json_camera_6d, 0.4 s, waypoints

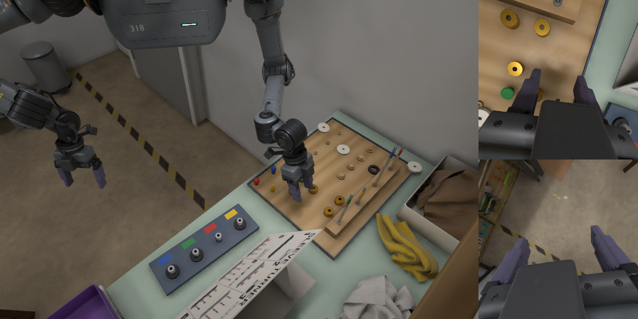R -464 69 915, 0 81 59, -100 -5 7, 94. L 195 97 930, 27 79 55, -67 57 -47, 52. Base. Camera 1632, -2 -64 -77
{"right": {"position": [-0.464, 0.069, 0.915], "rotation": [-0.085, 0.584, -0.807, -0.996, -0.049, 0.069], "gripper": 0.094}, "left": {"position": [0.195, 0.097, 0.930], "rotation": [0.688, 0.243, -0.684, -0.672, 0.568, -0.474], "gripper": 0.052}, "base": [0.000, 0.000, 0.000]}

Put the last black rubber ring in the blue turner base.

{"right": {"position": [-0.464, 0.069, 0.915], "rotation": [-0.085, 0.583, -0.808, -0.996, -0.049, 0.069], "gripper": 0.094}, "left": {"position": [0.321, 0.041, 0.980], "rotation": [0.750, 0.282, -0.598, -0.622, 0.606, -0.496], "gripper": 0.052}, "base": [0.000, 0.000, 0.001]}
